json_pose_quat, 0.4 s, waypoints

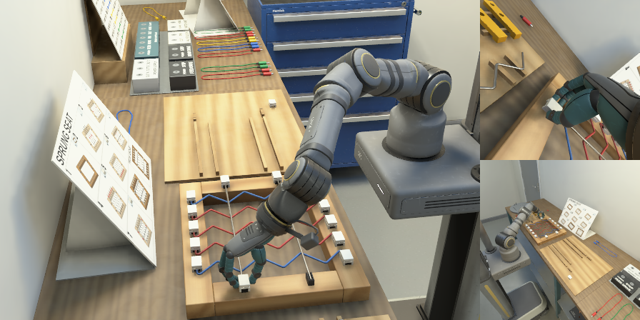R 534 407 56, 3 0 -100, 100 2 3, 16, tips 14 24 104, 20 53 105, 6 53 105. Base. Camera 619 1151 743, -10 -86 -51, -99 12 -2
{"arm": {"position": [0.534, 0.407, 0.056], "rotation": [0.009, 0.701, 0.713, 0.011], "gripper": 0.016, "thumb": [0.014, 0.024, 0.104], "index": [0.020, 0.053, 0.105], "middle": [0.006, 0.053, 0.105]}, "base": [0.000, 0.000, 0.000]}

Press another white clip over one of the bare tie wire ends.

{"arm": {"position": [0.530, 0.339, 0.078], "gripper": 0.026, "thumb": [0.014, 0.019, 0.104], "index": [0.020, 0.060, 0.105], "middle": [0.006, 0.060, 0.105]}}
